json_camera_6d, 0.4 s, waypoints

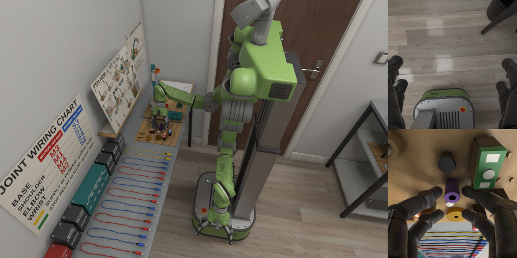R -220 -7 1493, -10 91 39, 99 14 -9, 25, tips 18 -20 147, 18 21 147, -18 21 147, -18 -21 147. L 92 471 1033, -12 90 42, -97 -20 15, 126, tips 18 74 147, 18 -74 147, -18 -74 147, -18 74 147. Base. Camera 1082, 4 -71 -71
{"right": {"position": [-0.220, -0.007, 1.493], "rotation": [0.139, -0.378, 0.915, 0.986, 0.142, -0.091], "gripper": 0.025, "thumb": [0.018, -0.020, 0.147], "index": [0.018, 0.021, 0.147], "middle": [-0.018, 0.021, 0.147], "ring": [-0.018, -0.021, 0.147]}, "left": {"position": [0.092, 0.471, 1.033], "rotation": [-0.218, 0.394, -0.893, -0.969, -0.196, 0.150], "gripper": 0.126, "thumb": [0.018, 0.074, 0.147], "index": [0.018, -0.074, 0.147], "middle": [-0.018, -0.074, 0.147], "ring": [-0.018, 0.074, 0.147]}, "base": [0.000, 0.000, 0.000]}

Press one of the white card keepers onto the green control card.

{"right": {"position": [-0.220, -0.007, 1.494], "rotation": [0.139, -0.379, 0.915, 0.986, 0.144, -0.090], "gripper": 0.002, "thumb": [0.018, -0.014, 0.147], "index": [0.018, 0.015, 0.147], "middle": [-0.018, 0.011, 0.147], "ring": [-0.018, -0.015, 0.147]}, "left": {"position": [0.092, 0.472, 1.033], "rotation": [-0.218, 0.395, -0.893, -0.969, -0.196, 0.150], "gripper": 0.126, "thumb": [0.018, 0.074, 0.147], "index": [0.018, -0.074, 0.147], "middle": [-0.018, -0.074, 0.147], "ring": [-0.018, 0.074, 0.147]}, "base": [0.000, 0.000, 0.000]}
